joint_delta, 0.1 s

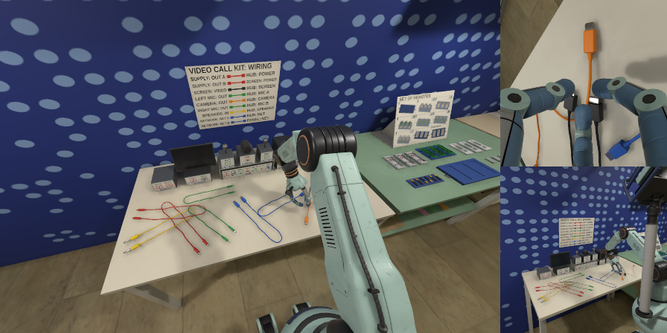R joints 8 49 82 -23 73 -12, 425 -168 64, -53 -32 -79, 78 18 -60, 21, tips 0 -18 147, 16 9 147, -16 9 146. Torso joints 277. Base. Head -14 44. Camera 52 190 731, 70 -17 -69, -24 -97 0

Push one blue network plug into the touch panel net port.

R455484551393452478499t500500500m500501500
